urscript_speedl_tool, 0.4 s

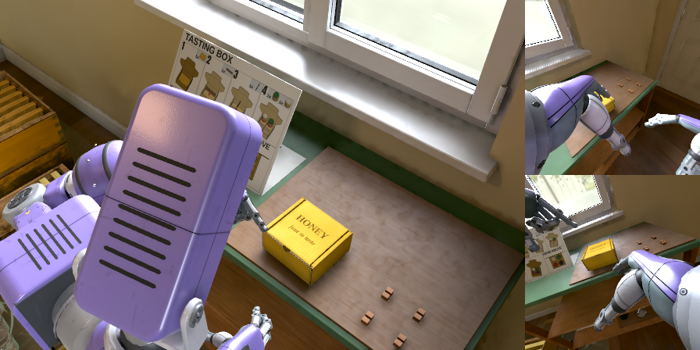R -61 967 525, -31 62 72, 92 0 39, 96, tips 15 -13 123, 21 106 124, 4 106 125, -13 106 121. L -51 845 650, 18 88 -44, -93 0 -37, 71, tips 15 12 123, 15 -105 124, 6 -43 74, -10 -40 66. Base. Camera 1071, 0 72 69, 100 0 0

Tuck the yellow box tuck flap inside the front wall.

halt
